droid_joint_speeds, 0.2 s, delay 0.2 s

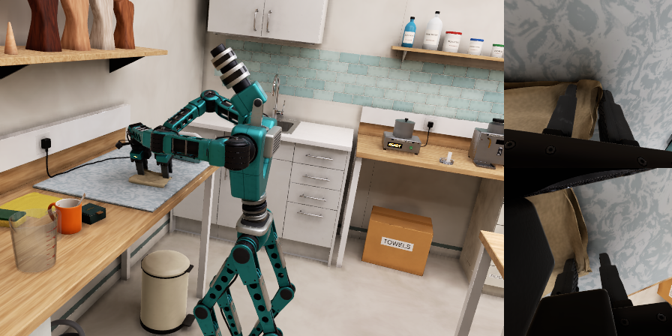R joints 106 19 -121 96 96 -83 68, 451 -139 24, 2 -34 -94, 5 -94 34, 30. L joints 86 -9 -96 39 105 -69 -132, 561 -116 25, 2 -34 -94, 6 -94 34, 30. Torso joints 197. Camera -297 1575 677, 20 -93 -30, -97 -24 10

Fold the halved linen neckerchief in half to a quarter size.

[0.00, 0.01, 0.00, 0.01, 0.00, 0.00, 0.00, 0.68, 0.00, -0.03, 0.00, -0.06, 0.00, -0.01, -0.02, 0.68, 0.000]
